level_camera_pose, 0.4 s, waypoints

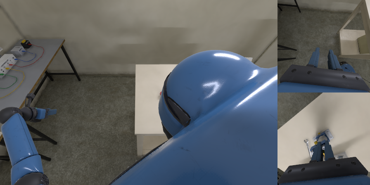R 504 706 492, 0 100 0, -93 0 36, 12. L -521 669 380, 9 82 56, 99 0 -16, 30. Base. Head -48 52. Camera 876, 0 79 62, 100 0 0
R626676373500600500407500536012 L370667345509582556599500484030 B500500500 E500500

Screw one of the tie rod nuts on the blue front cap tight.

R625677374500600500475500597000
